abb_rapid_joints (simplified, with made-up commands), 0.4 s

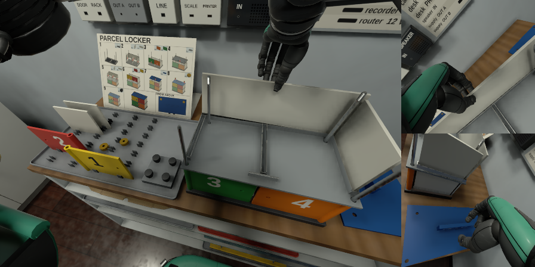R joints 54 89 -37 97 120 -76 -54, 448 -399 201, 0 0 -100, 50 87 0, 16, tips 15 25 125, 15 69 125, 6 43 74, -10 40 66, -21 39 59. L joints 121 21 -92 102 76 -80 73, 498 -49 278, 1 2 -100, -98 17 -1, 1, tips 15 -38 124, 22 -55 125, 4 -52 125, -13 -50 122, -27 -51 110. Torso joints 229. Base. Head 15 40. Camera 143 23 478, 64 20 -74, 26 -96 -4
T_ROB_R: MoveAbsJ [54.1,89.1,-37.4,97.3,119.8,-75.7,-53.6], v10, fine, tool0;
T_ROB_R: g_MoveTo 16.4;
T_ROB_R: Set_thumb [15.4,24.8,124.5];
T_ROB_R: Set_index [15.4,69.2,125.4];
T_ROB_R: Set_middle [6.3,43.1,74.4];
T_ROB_R: Set_ring [-10.0,40.2,66.0];
T_ROB_R: Set_little [-21.2,39.3,59.2];
T_ROB_L: MoveAbsJ [120.7,21.1,-92.4,101.7,75.6,-80.3,72.7], v10, fine, tool0;
T_ROB_L: g_MoveTo 0.8;
T_ROB_L: Set_thumb [15.3,-37.7,124.4];
T_ROB_L: Set_index [21.5,-54.8,125.2];
T_ROB_L: Set_middle [4.3,-52.0,125.0];
T_ROB_L: Set_ring [-12.8,-49.7,121.7];
T_ROB_L: Set_little [-27.1,-50.9,109.5];
Set_torso [229.0];
Set_base [0.0,0.0,0.0];
Set_head [15.4,40.0];

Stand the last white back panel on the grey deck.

T_ROB_R: MoveAbsJ [54.0,89.2,-37.4,97.3,119.9,-75.6,-53.7], v10, fine, tool0;
T_ROB_R: g_MoveTo 16.3;
T_ROB_R: Set_thumb [15.3,24.9,124.5];
T_ROB_R: Set_index [15.9,68.8,125.2];
T_ROB_R: Set_middle [6.3,43.2,74.6];
T_ROB_R: Set_ring [-10.1,39.9,66.2];
T_ROB_R: Set_little [-21.6,38.8,58.6];
T_ROB_L: MoveAbsJ [119.9,21.4,-92.7,102.5,74.5,-79.6,73.6], v20, fine, tool0;
T_ROB_L: g_MoveTo 0.0;
T_ROB_L: Set_thumb [13.8,-54.0,118.3];
T_ROB_L: Set_index [20.7,-45.8,121.6];
T_ROB_L: Set_middle [4.2,-46.8,122.4];
T_ROB_L: Set_ring [-12.5,-48.4,121.1];
T_ROB_L: Set_little [-27.1,-51.1,109.5];
Set_base [0.0,-0.1,0.0];
